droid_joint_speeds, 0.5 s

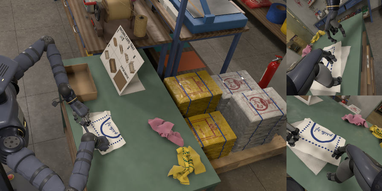R joints 79 59 -90 124 63 -59 65, 461 -147 898, -20 23 -95, 97 20 -15, 50, tips 15 15 124, 24 79 125, 6 81 125, -10 40 66, -22 39 60. L joints 99 44 -118 130 42 -33 59, 418 29 906, 5 -17 -98, -58 80 -17, 51, tips 15 -14 124, 24 -80 126, 6 -79 125, -10 -40 66, -21 -39 59. Torso joints 658. Base. Camera 226 -1037 2270, 33 62 -72, 93 -36 11

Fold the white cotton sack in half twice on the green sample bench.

[0.14, -0.22, -0.01, 0.02, 0.03, -0.33, 0.01, 0.48, 0.000, 0.000, 0.000, 0.000, 0.000, 0.000, 0.000, 0.000, 0.000, 0.000, 0.000, 0.000, 0.000, 0.000, 0.000, 0.17, 0.19, 0.05, 0.18, 0.35, -0.71, 0.55, 0.48, 0.000, 0.000, 0.000, 0.000, 0.000, 0.000, 0.000, 0.000, 0.000, 0.000, 0.000, 0.000, 0.000, 0.000, 0.000, 0.001, 0.000, 0.000, 0.000]
